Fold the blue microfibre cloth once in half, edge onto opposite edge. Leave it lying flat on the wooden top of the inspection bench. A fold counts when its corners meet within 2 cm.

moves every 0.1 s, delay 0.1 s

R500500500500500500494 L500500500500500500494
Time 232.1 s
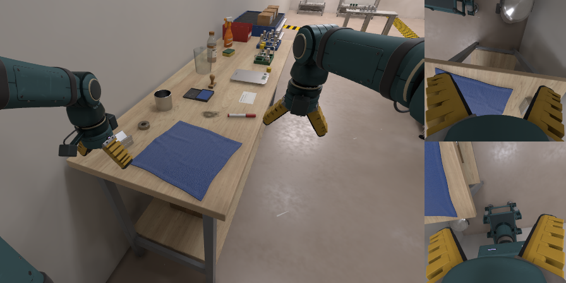C541 R551582357500600500592500461087e563530273 L433601352500600500408500539087e432518275

R495502500500496500500 L499501504500505500500
R486505499500490500487 L499503509500513500487
R477509499500485500500 L498506515500518500500
R472512500500484500493 L497507518500519500493
R468514499500484500500 L497509521500519500500
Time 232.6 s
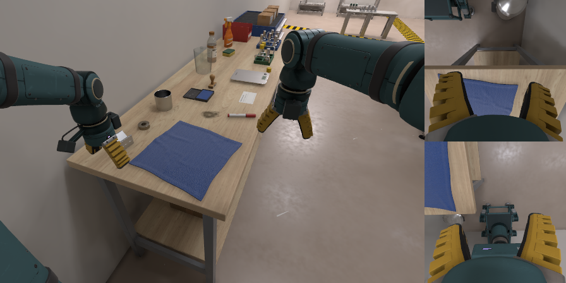C541 R544585357500600500597500476071e562530274 L432603357500600500417500556071e432519279

R466515499500484500492 L496510524500519500492
R465516499500484500500 L496511525500519500500
R466517499500484500492 L496511525500519500492
R468518498500485500500 L497511524501519500500
R467519498500484500492 L497512524501519500492
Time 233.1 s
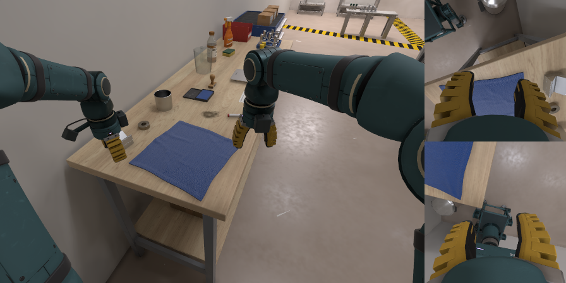C541 R526593356500600500600500506056e556532278 L431608370500600499442501582056e432524292

R468520499500484500500 L496514524500519500500
R469521499500484500492 L496515524500519500492
R470522499500485501500 L497515523501518500500
R471523498500485501491 L497515521501518500491
R472525499500484500500 L497517520500519500500
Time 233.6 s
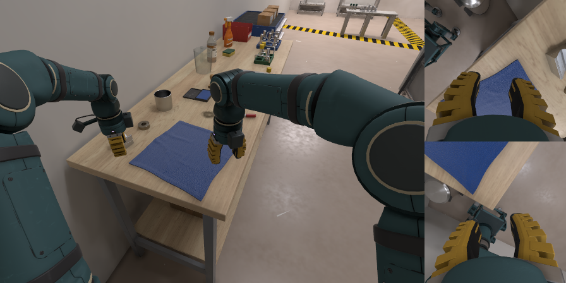C541 R509605356500600500594500534039e549537283 L429616382500600500474500597039e431531304

R473527499500484500500 L497519520500520500500
R475529499500484500500 L497521520501519500500
R478530499500484500500 L497521517501519501500
R480532499500484500500 L498522515500519501500
R484533500501485500500 L498524513500519500500
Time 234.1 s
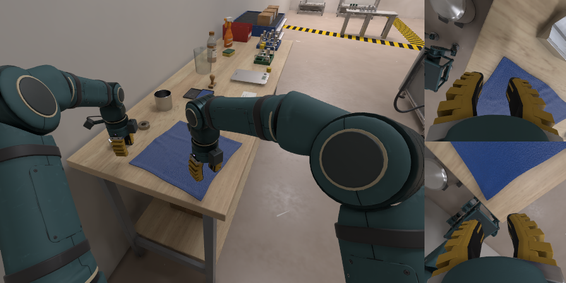C541 R495620356500600499580500560036e543544290 L428626392500600500510500599036e430541315

R487534499500485500500 L498524509500519500500
R491533499500484500500 L499521506501519500500
R495528500500484501500 L500517503501519500500
R498522500500484501500 L500514501500519500500
R499514500500489500500 L500509501500514500500
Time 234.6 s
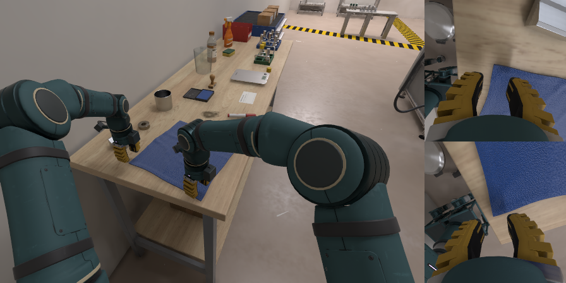C541 R490636356500600500559500581036e539552296 L428638396500600500545500590036e428549321

R500506500500495500500
hold
hold
R500501500 L501501500
R500509500 L500509500
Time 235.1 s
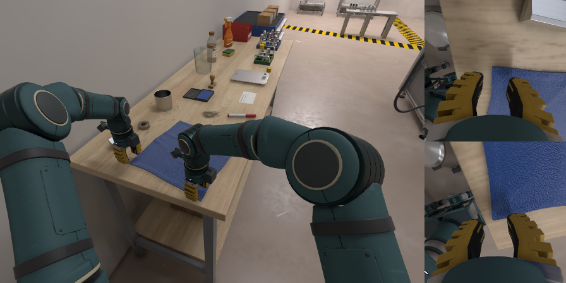C541 R490639356500600500552501585036e540554298 L428639396500600500552500585036e427550322

R500517500 L500517500
R500520501 L499520500
R500517501 L499517500
R501512500 L500512499
R501508499501500500490 L500507500500500500490
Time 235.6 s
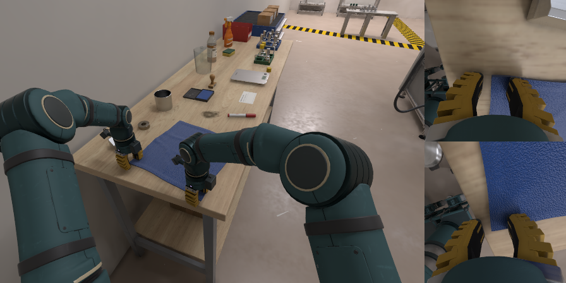C541 R490647356500600499552501585036e539558300 L428647396500600500552500585036e426554324

R500505500 L500506500
R500505500499500500481 L500505500499500500481
R501505501 L500505500
R500504500499500500490 L500505500499500500473
R500504500499500500490 L500505500
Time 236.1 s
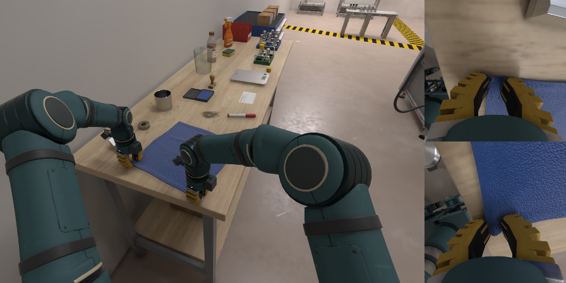C541 R490648357500600501552499585015e539559300 L428648397500600501552499585015e426554325

R500504500499500500493 L500505500499500500494
R500504500499500500494 L500505500499500500494
R500504500 L500505500
L500505501
R501504501
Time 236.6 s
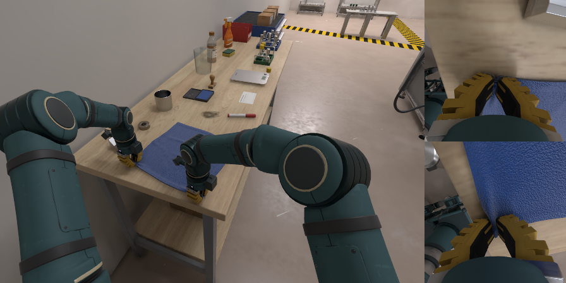C541 R491648357500600501552499585006e539559301 L428648398500600501552499585004e426555326

L501505502499500500490
R501504502
L501505502
R501503502 L501504502
R501499502 L501500502
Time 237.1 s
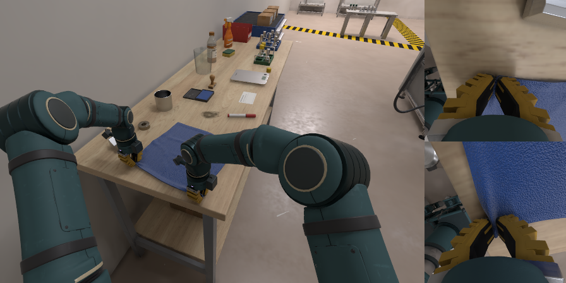C541 R491648358500600501552499585005e539559301 L428648398500600501552499585001e427555326

R501493502 L501494501
R501483501 L501484501
R500477500e506491495 L500477500
R500483499 L500483499
hold
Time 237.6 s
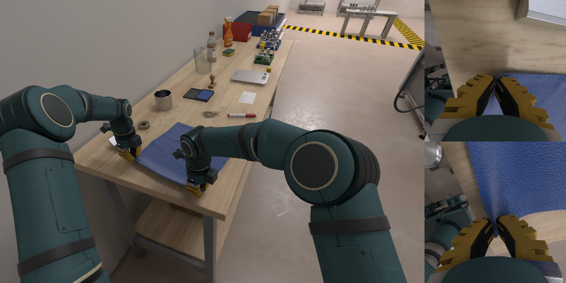C541 R491641358500600500552500585006e540557299 L428641398500600500552499585001e427552324

L500501501
hold
hold
hold
hold
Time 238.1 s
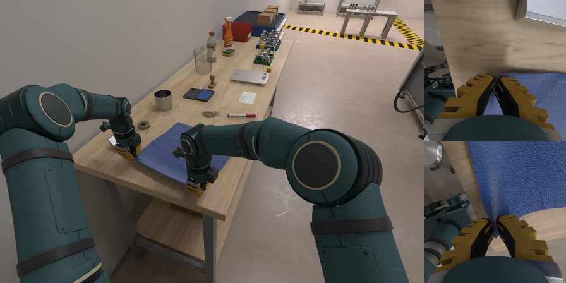C541 R491640358500600500552500585006e541556299 L429640398500600500552500585001e427552324

hold
R493496489501500500500 L494496489502500501500
R486492478503501500500 L487492478503501501500
R483485472504501501500 L483485472504501500500
R486481475503500501500 L485481475504500500500
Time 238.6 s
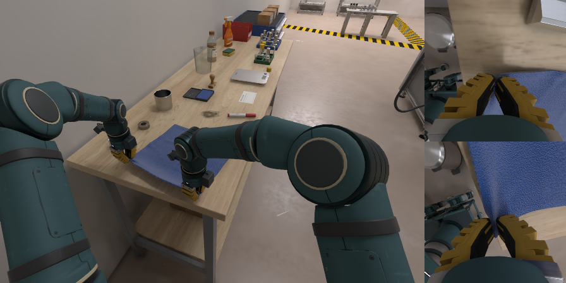C541 R487638352500600503553498585006e540552296 L425638392500600503553498585001e426547319

R492480486503500501500 L492480486504500500500
R499481498503500500500 L499481498504500500500
R507481512503500500500 L507481512504500500500
R514481524503501501500 L514481524504501501500
R521483534503501501500 L520483534504501501500
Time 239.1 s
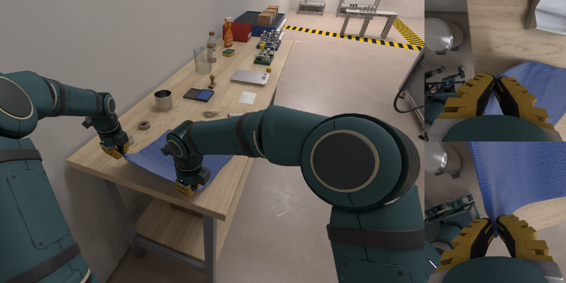C541 R487627350499600509553493585006e540544291 L424627391500599511553491584001e425539310

R523488539503500501500 L523488539504500500500
R523496543503500501500 L524496542504500500500
R524503543503500500500 L524503543504500501500
R524510543503500500500 L524510543504500501500
R523515540504501501500 L522515540504500500500
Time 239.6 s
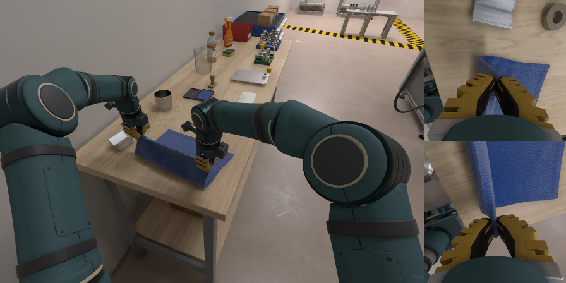C541 R499624371498599514553489584006e544551295 L437624411499598518553485583001e431547321

R522520539504501501500 L522520539505501500500
R520522536504500500500 L520523536505501500500
R516521529504500500500 L517521529505500501500
R513516522504501500500 L512516522505500501500
R507508512 L506508511
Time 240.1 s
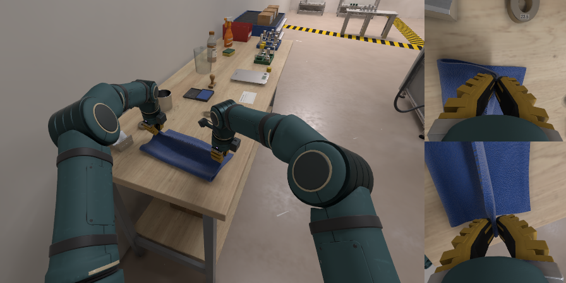C541 R510635389497598520554485582006e545566303 L448635429498597526554479582001e440563335

L501502503
hold
hold
hold
hold
hold
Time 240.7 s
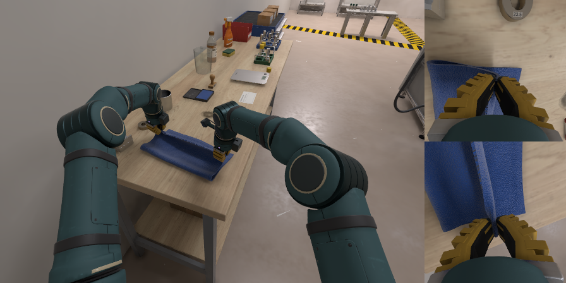C541 R511636391497598522555483582006e545568305 L449636431499596527554478581001e442566337

L500500500
hold
R502504504 L502504504501500500500
R506509510501499500500 L506509510
R509513515 L509513516501500500500
R510515517 L510515518502500500500
R509514516501500501500 L509513516
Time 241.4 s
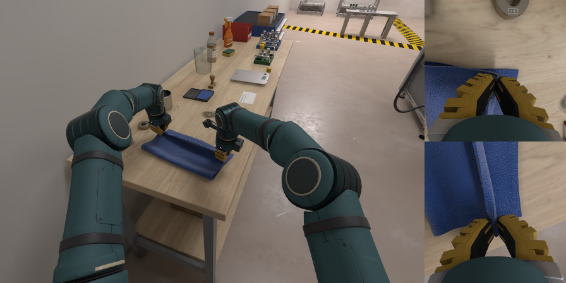C541 R513638394497597523554482582006e544573307 L450638434499596528554477581001e444572340

R508511513 L508511513502499500500
R505507508501500500500 L506507509
R502503503 L502503504
hold
hold
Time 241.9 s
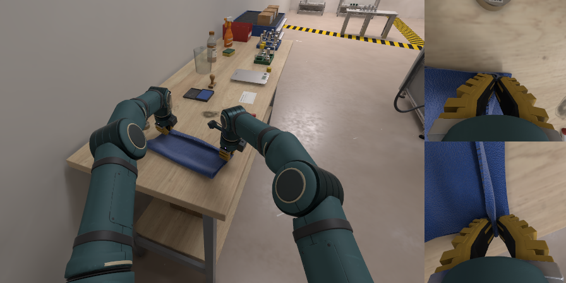C541 R517644400496597524554482582006e542582309 L455644441499595531554475581001e449581343

R500500500500500500518 L500500500500500500524
hold
hold
hold
hold
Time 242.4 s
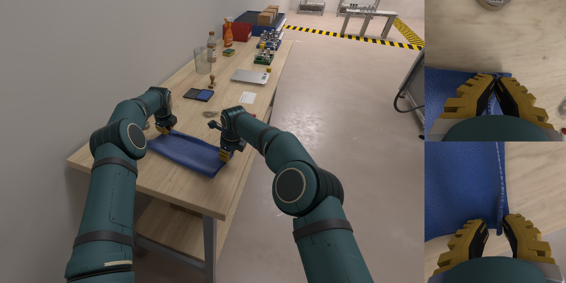C541 R517644400496597524554482582026e542582309 L455644441499595531554475581005e449581343

hold
R500500500500500500513 L500500500500500500513
R500497501 L500497501
R501492502500500500512 L501492502500500500512
R501483502 L502484501
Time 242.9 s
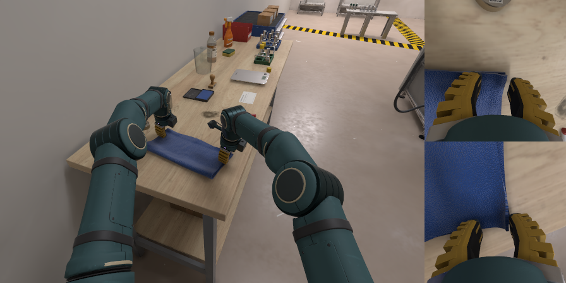C541 R517643401496597524554482582041e542582309 L454643441499595531553475581040e449581343

R502474500500500500520 L502474499500500500521
R502465493 L501465493
R503458485500500500516 L501459486500500500517
R504456476e523453483 L501456476
R506460467 L502460466
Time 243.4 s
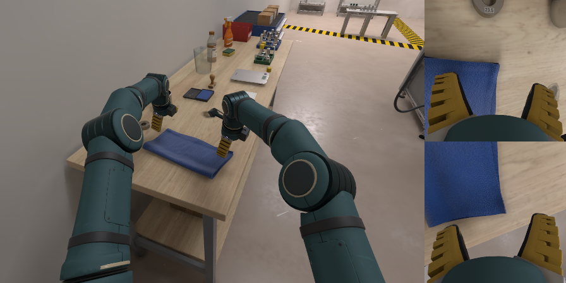C541 R518628398496597524554482582086e544572306 L455629438499595531553475581086e448571340

R507470465 L502469464
R506480468 L502479468
R504489479 L501489479
R501496492 L501497492
hold
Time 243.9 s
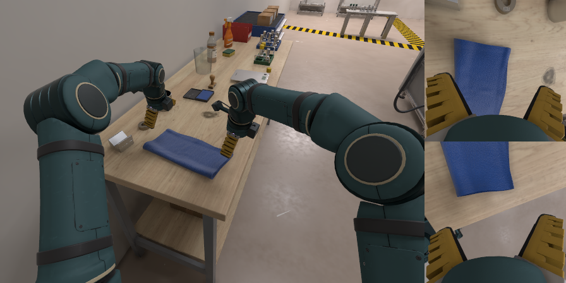C541 R520614383496597524554481582086e556551295 L456614423498595531554474580087e442548327

hold
R500500500
hold
hold
hold
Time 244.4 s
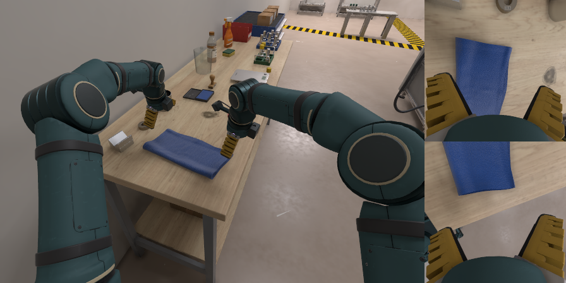C541 R520614382496597524554482582086e556551295 L456614422499595531554475581087e442548326

hold
hold
hold
hold
hold
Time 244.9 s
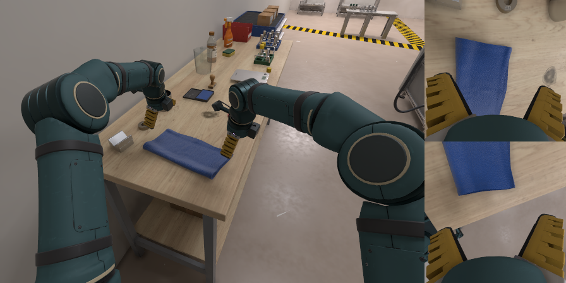C541 R520614382496597524554482582086e556551295 L456614422499595531554475581087e442548326

hold
hold
hold
